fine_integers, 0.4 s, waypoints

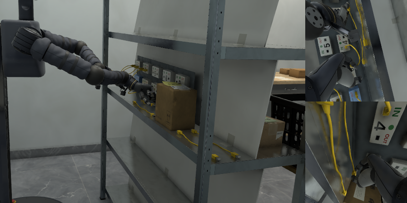R 687 -97 39, 20 -80 -57, 97 24 0, 2, tips 15 35 124, 16 60 125, 6 43 72, -10 40 63, -21 39 57. L 601 178 72, 52 64 -57, -77 63 1, 13, tips 15 -27 124, 15 -67 125, 6 -44 74, -10 -40 66, -21 -39 60. Base. Camera 205 -1855 453, 26 94 -21, 97 -26 5
68708,-9724,3948,14074,17940,-7300,175,1506,3475,12369,1561,5969,12515,648,4331,7223,-974,4003,6346,-2142,3907,5747,60095,17804,7184,-9510,20159,5020,1290,1544,-2717,12440,1532,-6655,12530,598,-4360,7379,-965,-3988,6554,-2143,-3894,5956,0,0,0

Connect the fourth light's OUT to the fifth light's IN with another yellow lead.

68391,-8905,4285,10911,19624,-5625,0,1586,4660,11966,1741,4749,12097,652,4342,6765,-959,4002,5921,-2083,3958,5362,62956,17366,6262,-9980,19976,5176,1261,1481,-2672,12447,1481,-6737,12564,574,-4369,7325,-969,-3986,6561,-2126,-3896,5965,3,-1,3
